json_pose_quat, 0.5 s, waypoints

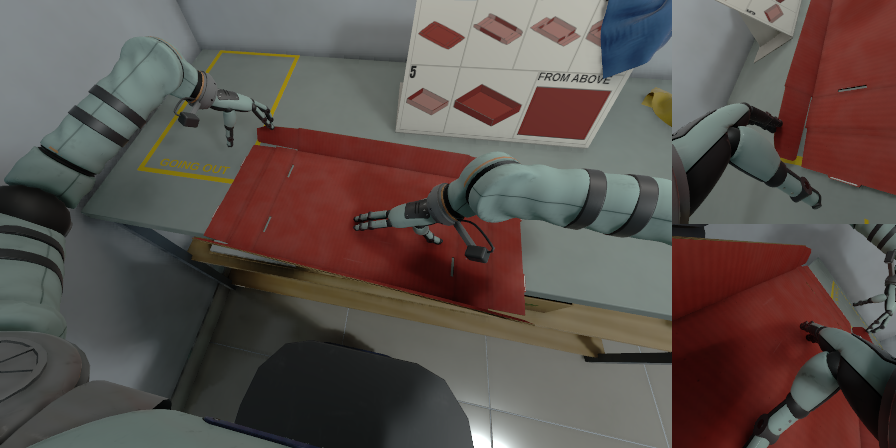R 422 -38 775, 1 -1 -100, 5 100 -1, 81, tips 12 -32 88, 22 122 80, -1 127 88. L 592 317 827, -3 2 -100, -70 71 4, 81, tips 13 10 103, 16 -91 103, 2 -92 105. Base. Head 12 48. Camera 195 17 1238, 44 14 -89, 20 -98 -5
{"right": {"position": [0.422, -0.038, 0.775], "rotation": [0.006, 0.023, 1.000, -0.003], "gripper": 0.081, "thumb": [0.012, -0.032, 0.088], "index": [0.022, 0.122, 0.080], "middle": [-0.001, 0.127, 0.088]}, "left": {"position": [0.592, 0.317, 0.827], "rotation": [0.011, 0.380, -0.925, -0.018], "gripper": 0.081, "thumb": [0.013, 0.010, 0.103], "index": [0.016, -0.091, 0.103], "middle": [0.002, -0.092, 0.105]}, "base": [0.000, 0.000, 0.000], "head": [0.207, 0.838]}

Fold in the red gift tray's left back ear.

{"right": {"position": [0.421, -0.039, 0.764], "rotation": [0.000, 0.021, 1.000, -0.006], "gripper": 0.080, "thumb": [0.012, -0.031, 0.089], "middle": [0.003, 0.114, 0.099]}, "left": {"position": [0.594, 0.317, 0.808], "rotation": [0.012, 0.378, -0.925, -0.024], "gripper": 0.076, "thumb": [0.012, 0.010, 0.104], "index": [0.017, -0.089, 0.104], "middle": [0.004, -0.085, 0.106]}, "head": [0.204, 0.838]}
